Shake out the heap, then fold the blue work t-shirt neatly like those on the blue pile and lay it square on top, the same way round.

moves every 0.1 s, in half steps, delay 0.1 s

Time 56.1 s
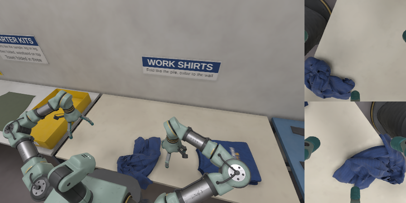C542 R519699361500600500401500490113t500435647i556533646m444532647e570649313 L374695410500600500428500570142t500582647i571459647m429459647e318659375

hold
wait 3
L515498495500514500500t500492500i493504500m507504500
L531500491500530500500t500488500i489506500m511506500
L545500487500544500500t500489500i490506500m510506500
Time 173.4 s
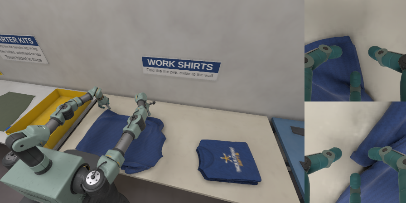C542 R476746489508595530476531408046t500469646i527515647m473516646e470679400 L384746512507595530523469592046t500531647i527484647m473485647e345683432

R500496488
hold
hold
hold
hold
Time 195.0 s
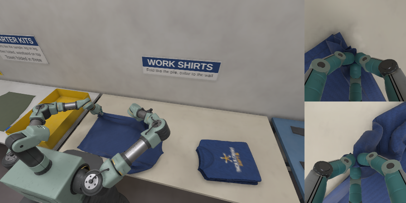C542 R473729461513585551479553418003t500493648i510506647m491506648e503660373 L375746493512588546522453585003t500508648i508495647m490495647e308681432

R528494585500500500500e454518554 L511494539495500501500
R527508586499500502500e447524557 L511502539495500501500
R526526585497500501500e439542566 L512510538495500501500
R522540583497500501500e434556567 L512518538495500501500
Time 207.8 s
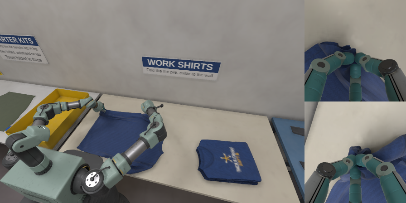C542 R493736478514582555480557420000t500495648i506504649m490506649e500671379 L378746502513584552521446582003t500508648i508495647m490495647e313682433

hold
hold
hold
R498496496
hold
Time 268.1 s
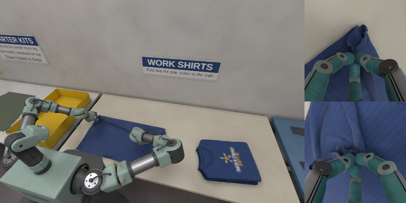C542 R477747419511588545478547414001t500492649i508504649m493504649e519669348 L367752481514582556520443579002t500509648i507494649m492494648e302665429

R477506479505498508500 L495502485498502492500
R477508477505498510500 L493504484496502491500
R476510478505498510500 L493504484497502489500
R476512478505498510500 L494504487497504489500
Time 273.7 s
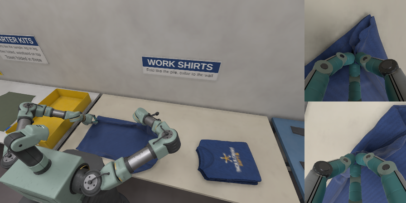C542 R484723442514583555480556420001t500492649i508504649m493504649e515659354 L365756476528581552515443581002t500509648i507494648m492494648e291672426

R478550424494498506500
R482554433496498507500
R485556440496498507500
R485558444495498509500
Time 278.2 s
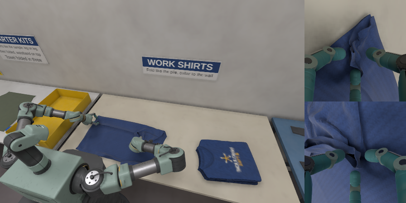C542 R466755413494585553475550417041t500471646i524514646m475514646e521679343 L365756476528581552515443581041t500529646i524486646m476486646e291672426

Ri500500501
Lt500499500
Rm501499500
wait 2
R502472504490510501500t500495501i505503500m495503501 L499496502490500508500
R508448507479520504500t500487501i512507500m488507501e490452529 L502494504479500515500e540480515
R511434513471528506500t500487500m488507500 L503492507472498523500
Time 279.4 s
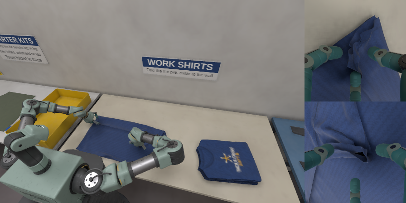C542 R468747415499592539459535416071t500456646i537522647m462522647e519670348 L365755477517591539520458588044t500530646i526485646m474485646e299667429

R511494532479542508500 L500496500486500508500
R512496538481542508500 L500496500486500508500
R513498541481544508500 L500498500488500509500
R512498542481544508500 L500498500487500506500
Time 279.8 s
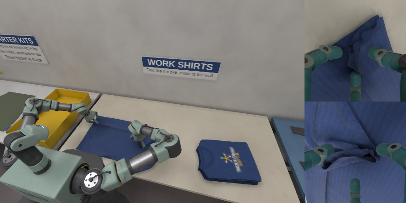C542 R470746419503596527440523424072t500456646i538522647m462522646e516668355 L365755477513594531522467592044t500530646i526485646m474485646e303666430

R512498542481544508500 L500498500487500506500
R510498541481542508500 L500496500487498506500
R508498540481542508500 L500498500486498508500
R509498536481542508500 L501498498488500509500
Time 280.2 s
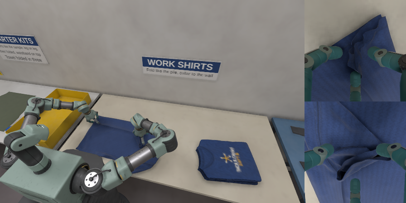C542 R472746426504599517423513438072t500456646i538522647m462522646e512668363 L365755477510597524523474594044t500530646i526485646m474485646e306666431

R507498530481542508500 L500498500488500509500
R505500522481542508500 L500498500489500507500
R502502515481540508500e474504536 L498498499487500506500
R499512509e477506530 L498498499482500506500
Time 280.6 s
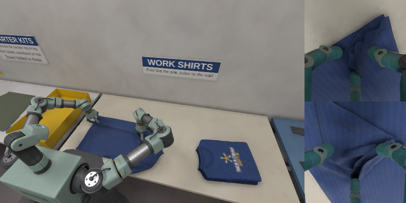C542 R474746431502600506410504456072t500456646i538522647m462522646e508668369 L366756477505598517524482595044t500530646i526485646m474485646e310665432

R501526503493516503500e484512523 L499500497480500506500
R500542500e491528515 L499500497477500507500
R501552498 L500500496478500505500
R499542497 L500500496484500504500
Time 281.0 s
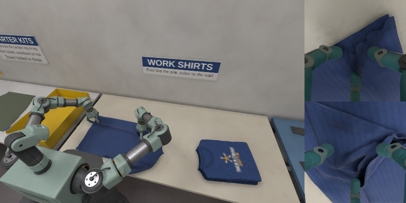C542 R474750432500600500405500467072t500456646i538522647m462522646e505670372 L365756477502600507524492597044t500530646i526485646m474485646e314667432

R499526497
hold
hold
hold
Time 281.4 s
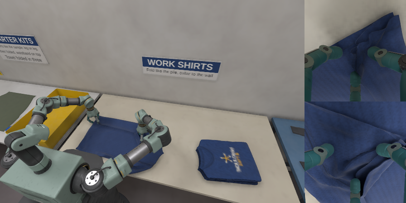C542 R474756432500600500405500467072t500456646i538522647m462522646e505673373 L366756477500600500524500597044t500530646i526485646m474485646e317668433

hold
R497498498
R487498494 L498498492
R473498491 L495498485
R462496486 L494496480
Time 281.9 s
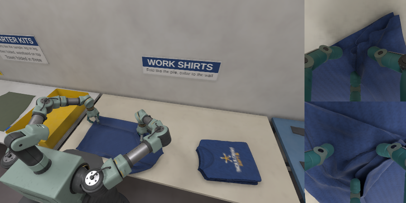C542 R474756432500600500405500468072t500456646i538522647m462522646e505673373 L366756477500600500524500597044t500530646i526485646m474485646e317668433

R456496483 L493496477
R456496483 L493496477
R456498483 L493498477
R456498483 L493498477
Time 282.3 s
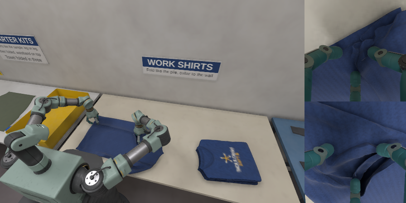C542 R468756430500600500405500467072t500456646i538522647m462522646e504673374 L365756474500600500524500597044t500530646i526485646m474485646e315667433

R456498483 L494498475
R456498483 L494498475
R456498483 L494498475
R456498483 L493496477
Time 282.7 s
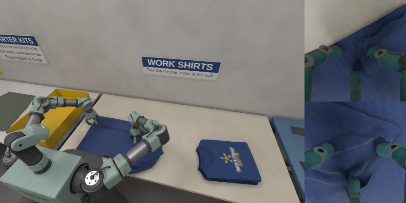C542 R461756428500600500405500467072t500456646i538522647m462522646e503674375 L364756470500600500524500597044t500530646i526485646m474485646e313666432

R456498483 L493496477
R456498483 L493496477
R456498483 L494498475
R456498483 L494498475
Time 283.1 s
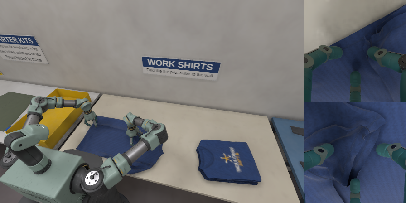C542 R455756425500600500405500467072t500456646i538522647m462522646e501674377 L363756467500600500524500597044t500530646i526485646m474485646e310665432

R456498483 L493498477
R456498483 L493498477
R456496483 L493496477
R458488481 L495488474500498500500
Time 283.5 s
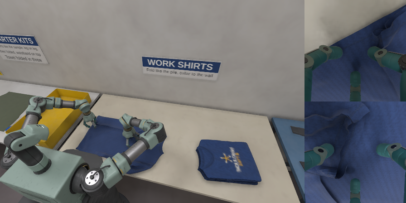C542 R448756423500600500405500468072t500456646i538522647m462522646e499675380 L362756464500600500524500597044t500530646i526485646m474485646e308664431

R461478479 L493478470500496500500
R465460477 L489458463500492500500
R469442474 L488442458500490500500
R471430471 L486428454500488500500
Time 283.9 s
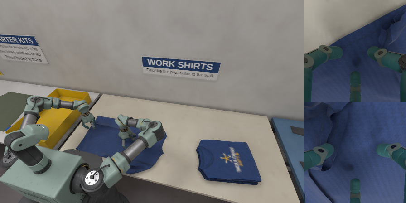C542 R442754421500600500405500468072t500456646i538522647m462522646e497674382 L361754460500600500523500597044t500530646i526485646m474485646e306662430

R474428470e492452502 L487426455500488500500
R481446477 L490444466
R489468487
L496486491
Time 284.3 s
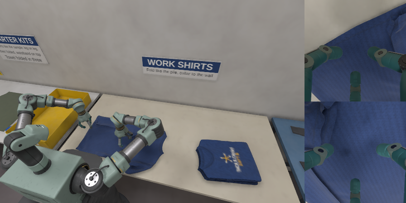C542 R438743417500600501405500467072t500456646i538522647m462522646e496667382 L359744453500600501517499599044t500530646i526485646m474485646e300655427

hold
hold
hold
hold
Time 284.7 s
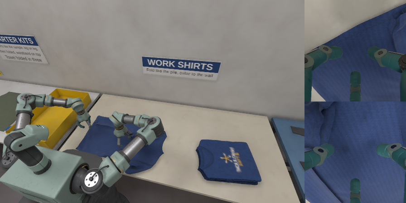C542 R437742416500600500405500468072t500456646i538522647m462522646e496666382 L359742453500600500516500599044t500530646i526485646m474485646e300654427

hold
B496499500
B483498500
B467496500
B457495500
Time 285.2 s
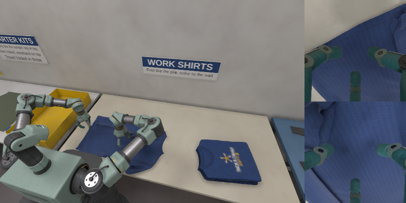C542 R437743415500600500405500467072t500456646i538522647m462522646e496666379 L359743451500600500516500599044t500530646i526485646m474485646e299654424

B456494500
B465496499
B481498499
hold
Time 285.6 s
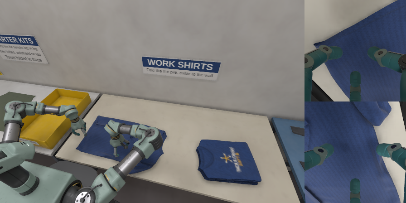C542 R435741395500600501405501468072t500456646i538522647m462522646e494666363 L356741431500600501516499599044t500530646i526485646m474485646e297654408

hold
hold
hold
hold
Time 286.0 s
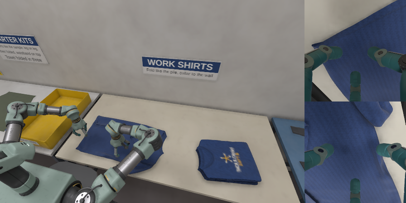C542 R435743398500600499405500468072t500456646i538522647m462522646e494666362 L357743434500600499516501599044t500530646i526485646m474485646e298654407

hold
hold
hold
hold
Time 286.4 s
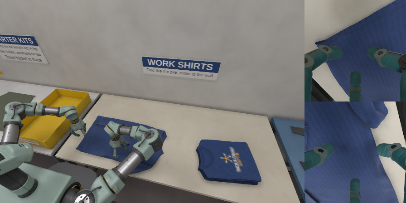C542 R435742395500600501405500468072t500456646i538522647m462522646e494666361 L356742432500600501516499599044t500530646i526485646m474485646e297654406

hold
R499496495
hold
hold
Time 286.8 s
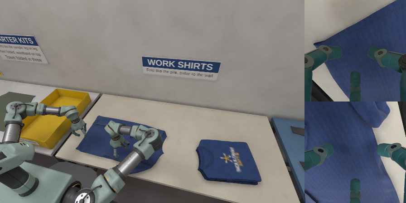C542 R435742396500600500405500468072t500456646i538522647m462522646e494666361 L356742433500600500516500599044t500530646i526485646m474485646e297654407

R507498485500486500500t500507500i493496500m506496500 L497500489504500500500t500498500i498501500m502501500
R514498473500472500500t500512500i489494500m510494500 L495502481508502498500t500495499i494504498m506503498
R519496460500458500500t500512500i489494500m510494500 L493504473511504497500t500499500i498501500m502501500
R522496455500454500500i494496500m507496500 L492504467511504497500i501500501m499499501
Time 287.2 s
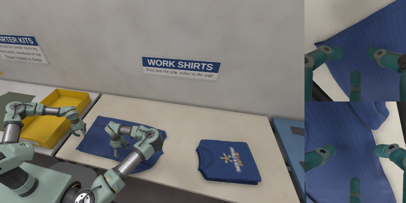C542 R435742395500600500407500463061t500462647i533519647m466519647e495666361 L356743432500600502516498599040t500528646i524486646m476486646e297654406

R523494453500452500500t500505499i493496498m506497499 L492504467513504498500t500503501m497498501
R523496453500452500500t500503500i497498500m502499500 L492504467513502498500
R522496455500452500500t500503500i495497499m504498499 L494504468514504497500t500501500
R522496455500450500500t500509497i489494496m511494496 L492504467512504496500
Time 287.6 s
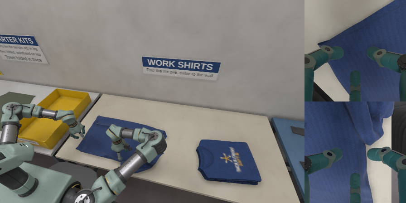C542 R439742388500600500419500441043t500470646i525514646m474515646e499664356 L355743427501600508518492598042t500529647i525486647m475486646e293654405

R522496455500452500500t500502500i497499500m502499500 L492506467512504496500
R522496452500452500500t500506498i493496497m508496497 L492504467513502498500
R522496452500452500500t500496502i506504502m496502502 L492504467513502498500e483518497
R523496453500452500500i506503502m496502502 L492504467513504498500e479522497
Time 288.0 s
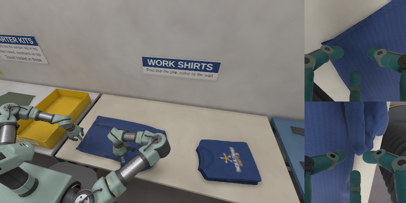C542 R442741381500600500437500422031t500475645i519511645m479512645e503663351 L354745423503599515520485597042t500529646i525486647m475485646e290654404

R522496455500450500500 L491506469512504496500
R522496455500452500500 L491506469514504497500
R521496454501452498500e517484468 L491506469514502497500
R521496454501452498500 L492504467513504498500
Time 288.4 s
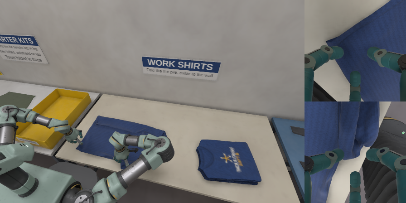C542 R446741374499600500460500409039t500472647i524514647m476514647e507661345 L353746418505598521522478595042t500529646i525486647m475485646e286657403

R522496452500452500500 L494504468513504498500
R521496457500454500500 L493504470511504497500
R515496467498466499500 L495504478508502498500
hold
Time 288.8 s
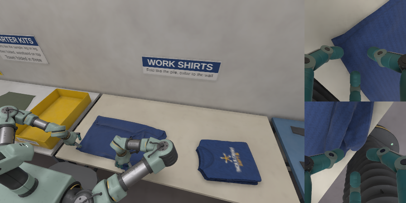C542 R449741368500600501484501401040t500472647i524514647m476514647e510659339 L351747414507596528523471593042t500529646i525486647m475485646e285658403

hold
hold
R499498497 L499498497
hold
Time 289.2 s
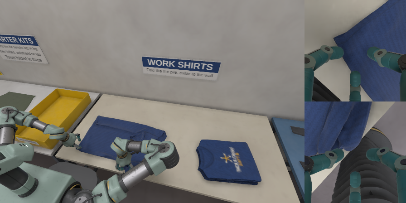C542 R450741365500600500493500400040t500472647i524514647m476514647e510659338 L351747413507595530523469592042t500529646i525486647m475485646e285659403

hold
hold
R501520498 L500510500502506501500
R501540498 L503524502502512504500
R501556498 L504536505501518505500
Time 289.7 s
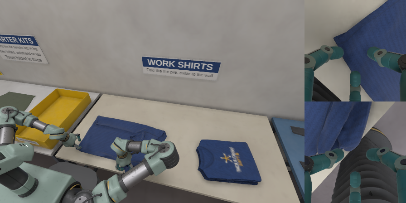C542 R451742365500600500493500400040t500472647i524514647m476514647e510659338 L351748413508595530524469592042t500529646i525486647m475485646e285659403

R500558500 L504538505501520505500
R500554500 L502536504501518505500
R500548500 L501534498
R499542497 L499530497501508503500e503532507
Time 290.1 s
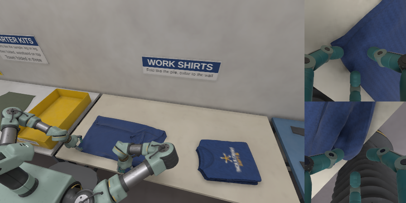C542 R451751366500600500493500400040t500472647i524514647m476514647e510665340 L352754414508595530534469589042t500529646i525486647m475485646e287662404

R499538497 L499528497e500538504
R499532497 L498524499e496534502
R499526497 L498522499e501528503
R500518500 Le499518502
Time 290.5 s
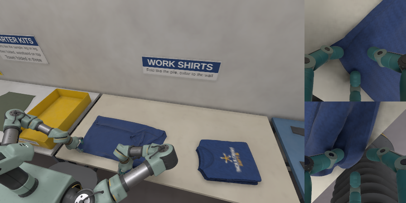C542 R451757365500600500493500400040t500472647i524514647m476514647e510669341 L352758414507595530537470588042t500529646i525486647m475485646e287667405

hold
hold
hold
R499498497 Lm499499501
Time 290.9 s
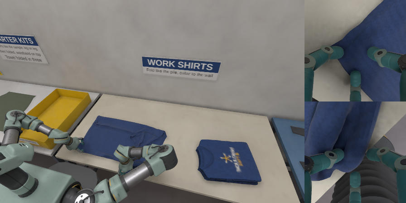C542 R451759366500600500493500400040t500472647i524514647m476514647e510671342 L352760414508595530537470588042t500529646i525486647m475486646e287669405

Li500499499
Rt500504500i496498500m504498500 Lt500496500i495502499m502500501
Rt500505500 Li495502500m503501501
Rt500505500i495497500m504497500 L498502499t500496500i496502500m503501501
Rt500505500i495497500m504497500 Lt500496500i496502500m503501500
Rt500505500i495497500m504497500 Lt500496500i496503500m504501500
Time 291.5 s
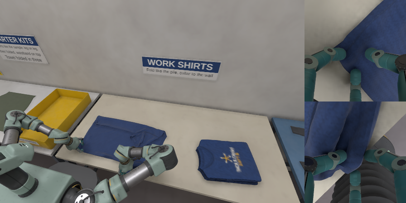C542 R451759365500600500493500400030t500477647i520512647m479512647e510671342 L352760414508595530537470588033t500525646i521488647m479488646e287669405

Rt500505500i495497500m505498500 Lt500496500m503501501
Rt500505500i495497500m505498500 Lt500496500i496502500m503501501
Rt500505500i495497500m505498500 L499500497t500496500i496502500m503501501
Rt500505500i495497500m505497500 Lt500496500i496502500m504501500
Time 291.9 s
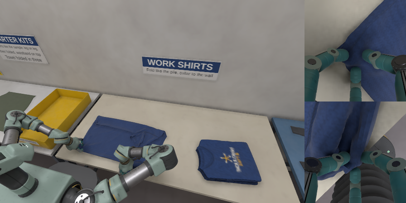C542 R451759365500600500493500400018t500483647i515508647m485509647e510671342 L352760414508595530537470588024t500520646i517490647m482491646e287669405

Rt500505500i495497500m505497500 Lt500496500i496502500m504501500
Rt500505500i495497500m505497500 Lt500496500i495502500m504501500
Rt500505500i494497500m505497500 Lt500496500i495502500m504501501
Rt500505500i494497499m505497499 Lt500496501i495503500m504501501
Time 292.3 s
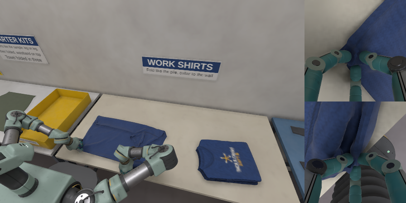C542 R451759365500600500493500400007t500489647i510506648m489506647e510671342 L352760414507595530537470588014t500515646i513493647m486493646e287669405

Rt500506500i493496499m506496499 Lt500496500i495503500m504501500
Rt500507499i492495498m507496499 Lt500495500i495503500m505502500
R498498499t500503499i496498498 Lt500494500i495503500m505502500
Rt500509496i489494494m509495495 Lt500495500i494503499m505502500
